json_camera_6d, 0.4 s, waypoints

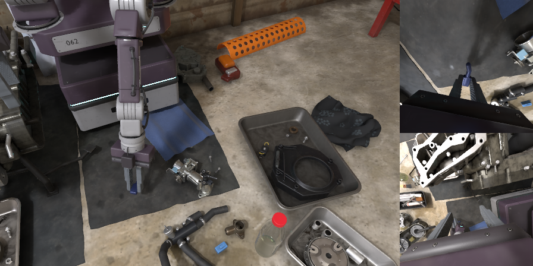R -420 -96 623, 0 65 76, -41 -69 59, 75. L -197 162 845, -7 86 50, 98 16 -13, 21. Camera 813, 0 -65 -76
{"right": {"position": [-0.420, -0.096, 0.623], "rotation": [-0.911, 0.315, -0.265, -0.412, -0.693, 0.592], "gripper": 0.075}, "left": {"position": [-0.197, 0.162, 0.845], "rotation": [0.191, -0.478, 0.857, 0.979, 0.157, -0.131], "gripper": 0.021}}

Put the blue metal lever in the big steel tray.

{"right": {"position": [-0.421, -0.096, 0.623], "rotation": [-0.911, 0.315, -0.265, -0.412, -0.693, 0.592], "gripper": 0.075}, "left": {"position": [-0.069, 0.079, 0.858], "rotation": [0.113, -0.526, 0.843, 0.992, 0.018, -0.122], "gripper": 0.000}}
